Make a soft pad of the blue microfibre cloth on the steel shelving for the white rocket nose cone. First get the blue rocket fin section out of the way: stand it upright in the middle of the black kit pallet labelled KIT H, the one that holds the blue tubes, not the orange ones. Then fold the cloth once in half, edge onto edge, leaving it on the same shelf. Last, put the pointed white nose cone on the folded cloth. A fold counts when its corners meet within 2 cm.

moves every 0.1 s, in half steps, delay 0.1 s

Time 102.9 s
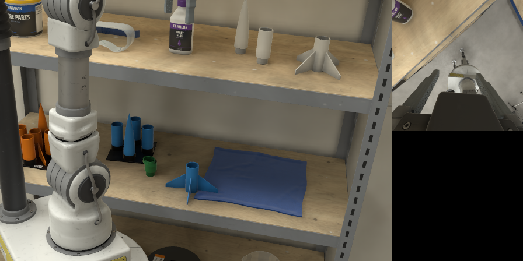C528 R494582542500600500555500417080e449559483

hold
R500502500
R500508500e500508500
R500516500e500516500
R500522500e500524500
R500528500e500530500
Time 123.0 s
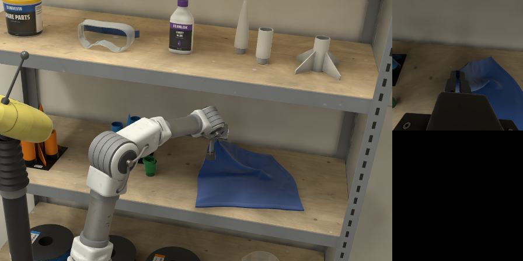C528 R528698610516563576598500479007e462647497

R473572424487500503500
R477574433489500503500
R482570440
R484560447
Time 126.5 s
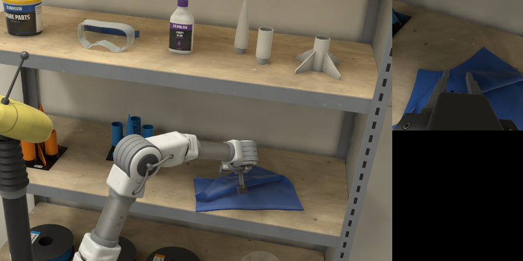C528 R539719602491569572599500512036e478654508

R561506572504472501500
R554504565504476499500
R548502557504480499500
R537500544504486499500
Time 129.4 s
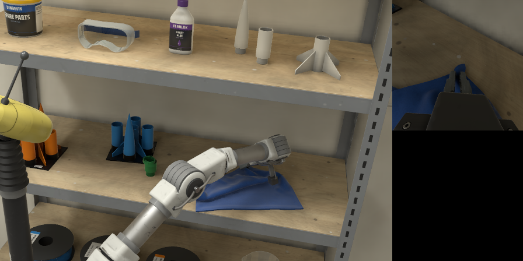C528 R553729624474569567593499537007e503681528

R500508500500500500495
R500508500
hold
hold
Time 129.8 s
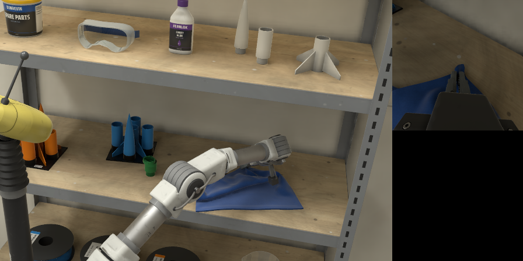C528 R553729624473569567593499538004e503682528

R508492492498508501500
R517474480496516501500
R527450465498524500500
R533432457500530500500
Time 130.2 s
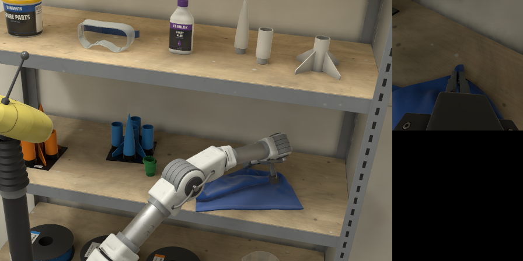C528 R555725621478570568595500531004e502679526

R539428450500534500500
R541432448502538500500
R541446448504538501500
R540462446504538499500
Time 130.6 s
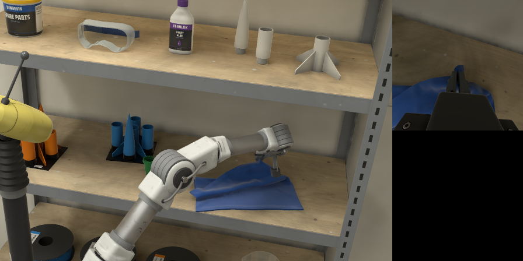C528 R563711611496569573600500506004e496669519

R539486448504538499500
R539506448507538498500
R542530444509536498500
R543546441509534496500e477478476
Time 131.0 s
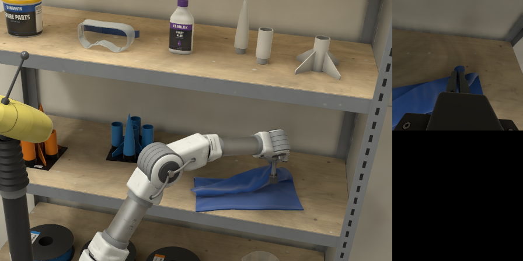C528 R572709600516565574598500479004e488660511

R543554442509528496500e490486481
R539552448511522497500e503494480
R535542459509514496500
R522530477507506498500
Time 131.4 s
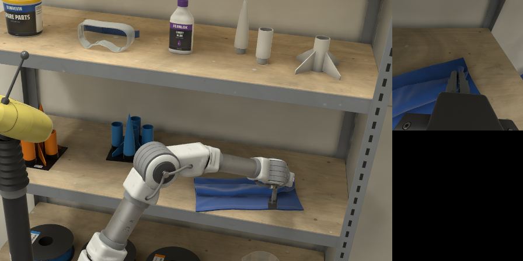C528 R581720588531559575592500461004e486657506

R511516490
hold
hold
R500500500500502500500
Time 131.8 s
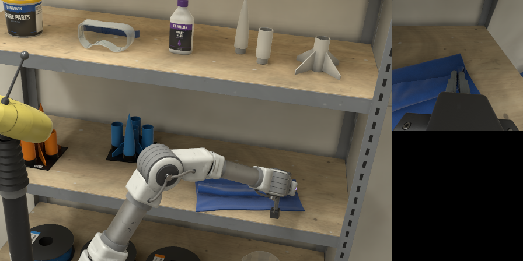C528 R583722586533557575592500460004e488658505

hold
hold
R500500500500500500526
hold
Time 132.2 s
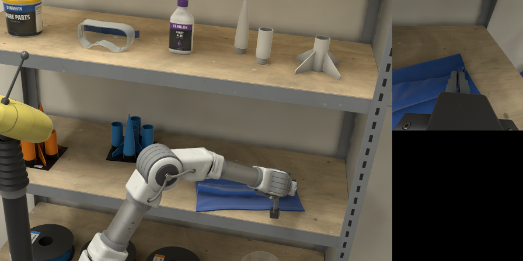C528 R583722586533557575591500459004e488657505

hold
hold
hold
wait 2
R501494502496494501500
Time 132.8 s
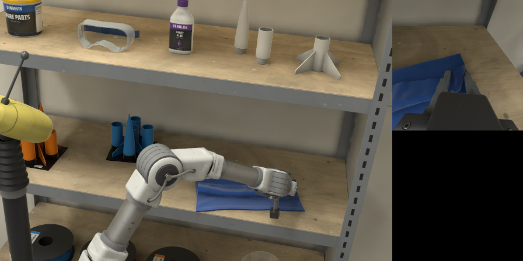C528 R583722586533557575591500459030e488657505

R501488502491488502503
R501482504485484504500
R501478504480480505494
R502478509478476505500
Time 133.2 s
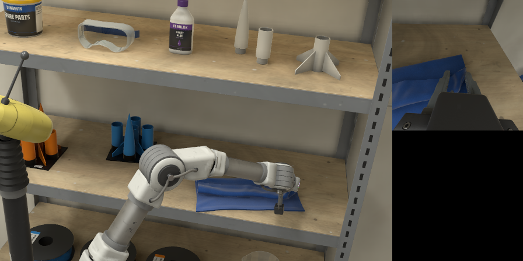C528 R583720587527562574594500466033e490659507

R503480513480472505488
R502486527483468504500
R505494538487466503491
R507504547493466502500
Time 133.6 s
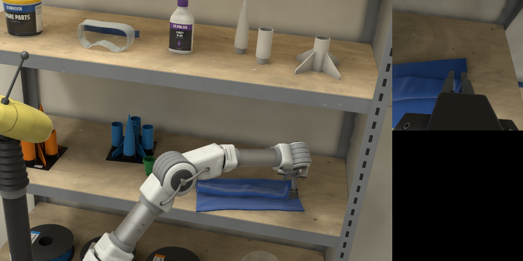C528 R583716590510573567599499486015e499667513

R508514545496468501495
R505530532498476500500
R503542515500486500500
R500538492
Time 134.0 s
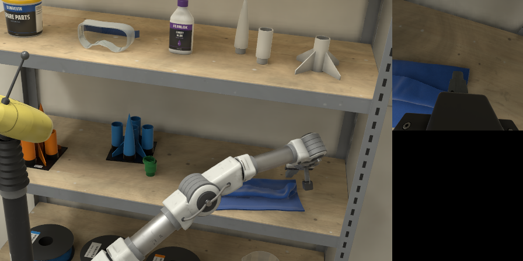C528 R585719598495577564600500508000e513686519

R501532471
R504516451500500498500
R505508444
R506498440
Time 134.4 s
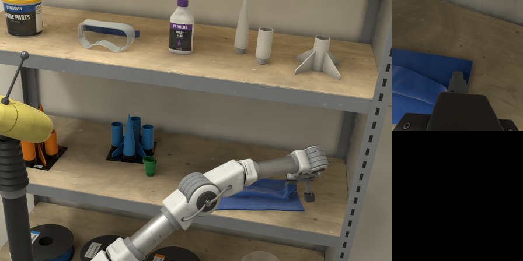C528 R585726593493576564599500511000e512682516

R508496440
R509496436
R507496436
R507494438502500500500
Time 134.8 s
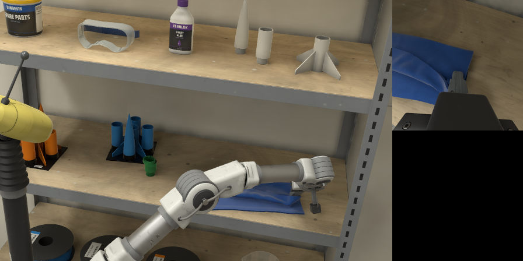C528 R587726580494576564599499511000e511677510

R504488439504500501514e494482474
R497468437510502500506e487470468
R484450438516504502524
R456452442512512501500
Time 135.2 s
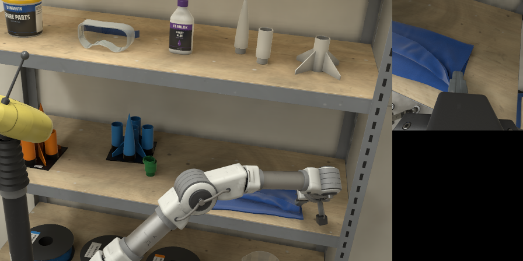C528 R587722567494574567600499510000e509672503

R428468448504520501540
R413478450500524500540
R415486451498524501540
R418486455498522501530
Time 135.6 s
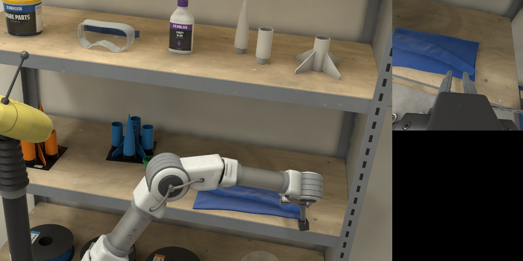C528 R575714555503570572600499497029e490655494

R427488462498520501522
R447490471498514501500
R467494482498510501500
R486498490
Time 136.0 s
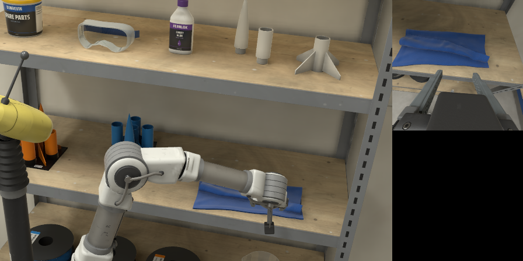C528 R560712547513570570598499482066e470647487

hold
R500500500
hold
R499500504
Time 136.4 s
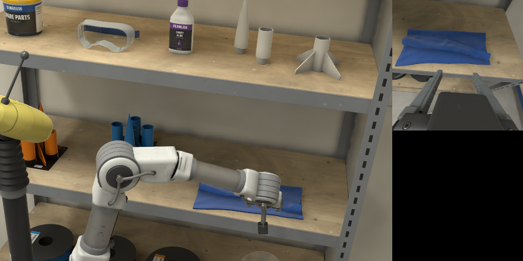C528 R558711546514571569598500480066e467646486

R496504516494500501500
R492508533485500503500
R489510555476502506500
R485510570469502507500
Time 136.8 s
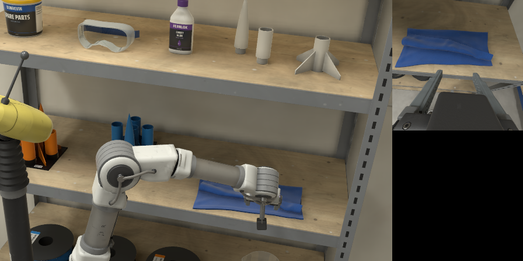C528 R557712549513574566598500480066e467646487

R481512580463502508500
R480514582463502509500
R481512586463502509500
R485510587463502508500
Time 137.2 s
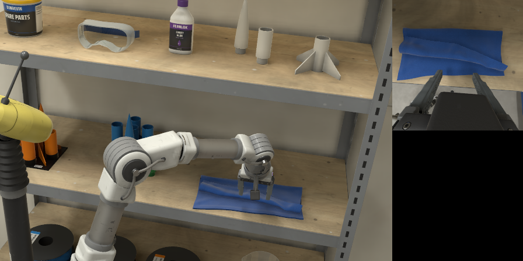C528 R553715565509589545598500479066e472649496

R487510589463502508500
R491514588463502509500
R491522580467502508500
R495530565474502506500
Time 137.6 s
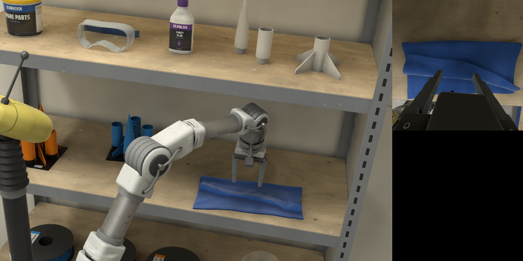C528 R550717583504598519598500478066e483659516

R497538545483500504500
R502544525491500504500
R504536509
R503528503500500500500
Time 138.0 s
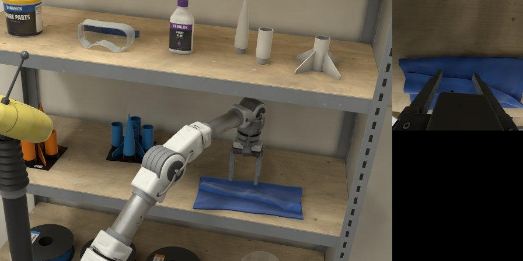C528 R549724593500600504597500477066e490673530

R500514500e493498504
hold
hold
hold
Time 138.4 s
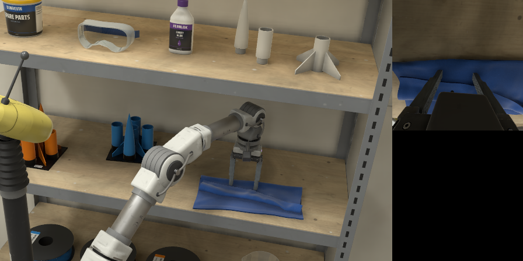C528 R550728594500600504597500477066e489673531

R500502490
R499502477
R497500470
R497500470
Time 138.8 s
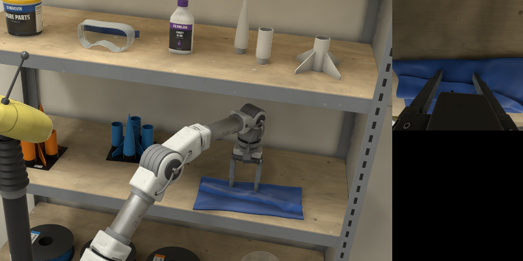C528 R550728590501600504597500477066e488671530

R494500472498500500500
R494498472
R494496472
R496496474
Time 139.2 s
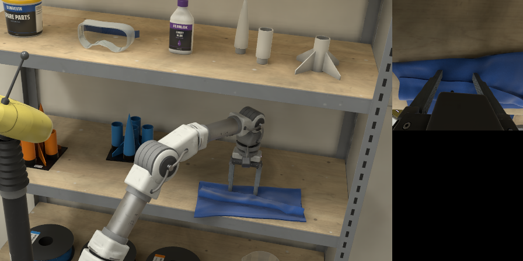C528 R548728585501600503597500477066e485666525

R497498485
hold
hold
hold
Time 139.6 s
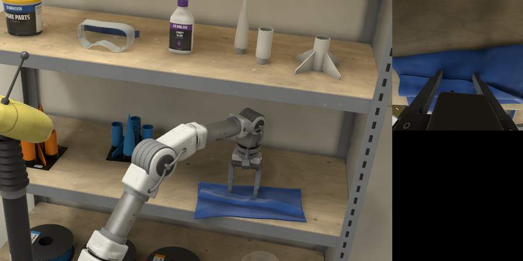C528 R548728582501600503597500477066e484664523

hold
R499500498
R499500496498500501500
R499498494
R499500494496502501500
R498500493
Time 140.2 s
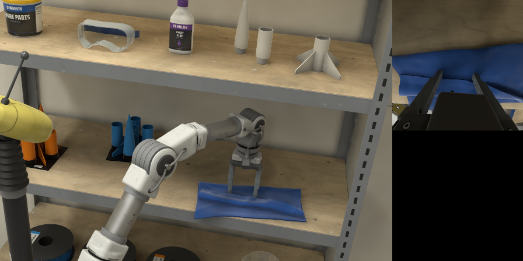C528 R548728581500600502597500477066e484664523

R495502495498500501500
R496500491
R497498489498500501500
R497496487496500501500
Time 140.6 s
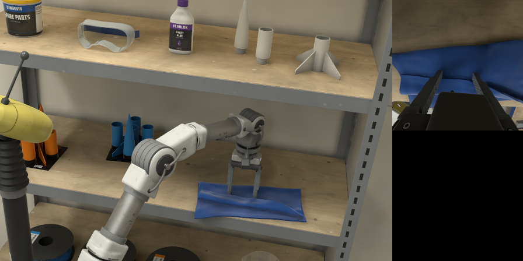C528 R547728580500600500597501477066e484664523

R495494486496500501500
R496492485494500501500
R494490482493500502500
R496488485493500502500
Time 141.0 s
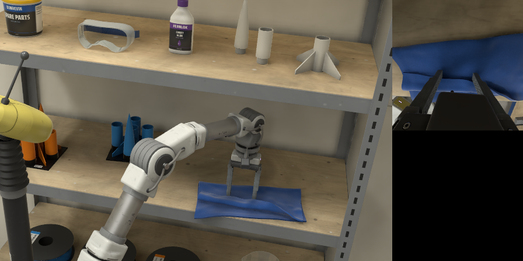C528 R547726576499600497597500476066e483663522

R497484485493500502500
R497484485491500502500
R496486485491500502500
R497494489
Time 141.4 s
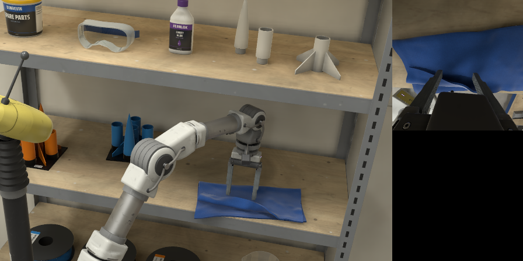C528 R546723573497600492597501476066e483663522

R499498496
hold
hold
hold
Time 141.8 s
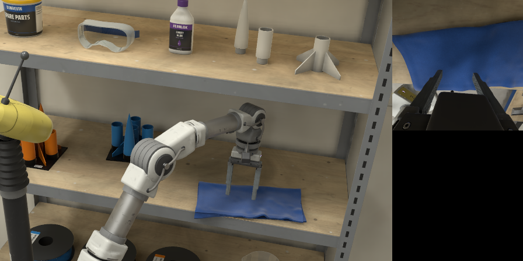C528 R545722572497599490597501476066e483663522

hold
R496492485502500500500
R489482469504500499500
R483476459514500495500
R481478460524498494500
R482482465531498493500
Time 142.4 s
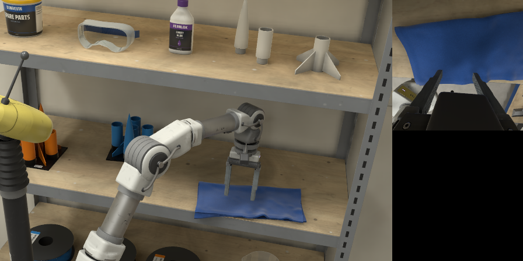C528 R543720567498600494597500477066e479658516

R485488476533500492500
R486492480533500492500
R489492477535498492500
R489492477535498492500
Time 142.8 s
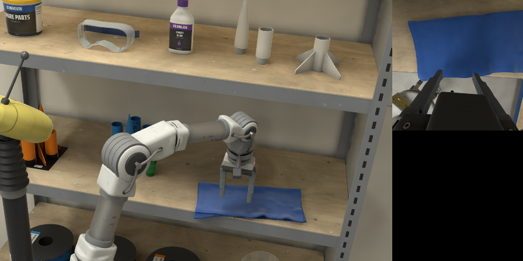C528 R540717561504598518597500477066e468649500

R487488478533498492500
R486488480533498492500
R488488481535498492500
R490488481534498494500
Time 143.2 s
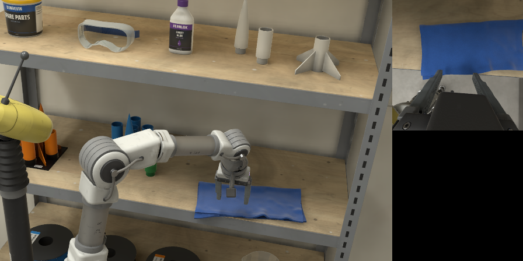C528 R538715556509590542598500479066e459645487

R488486481532500493500
R490490481529500493500
R492492482524500494500
R495494486517500496500
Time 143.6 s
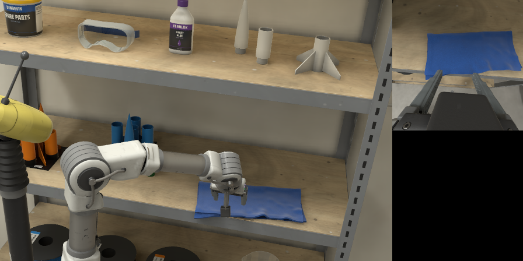C528 R535712552513577562598500480066e451644478

R496494493511498497500
R497496495506498499500
R499500498502500500500
hold
